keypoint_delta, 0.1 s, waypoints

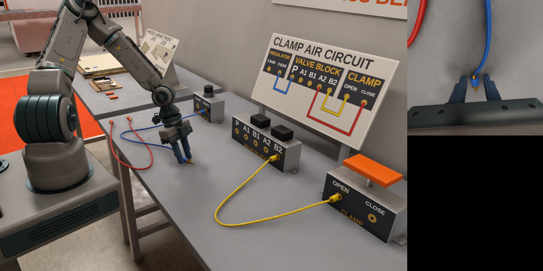R -70 584 959, 28 94 -21, 60 0 80, 31. Base. Camera 599, 0 46 89, 100 1 0

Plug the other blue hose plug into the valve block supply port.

R500499500518500524482500475 B500500500
